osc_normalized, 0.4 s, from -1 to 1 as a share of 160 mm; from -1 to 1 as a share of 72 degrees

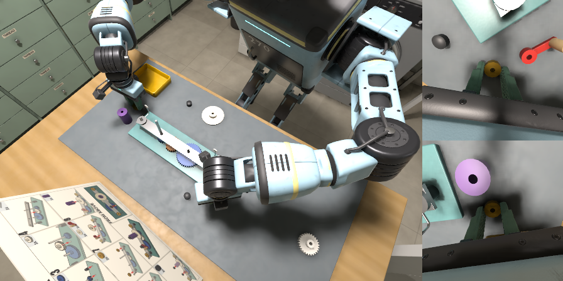R 566 -235 31, 0 0 -100, 24 -97 0, 27. L 605 207 30, 0 0 -100, -82 58 0, 29. Base. Camera 713 291 676, -32 -32 -89, -70 72 0

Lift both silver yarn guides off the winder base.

[0.000, 0.000, 0.000, 0.000, 0.000, 0.000, 0.16, 0.000, 0.000, 0.000, 0.000, 0.000, -0.004, 0.17, 0.000, 0.000, 0.000]
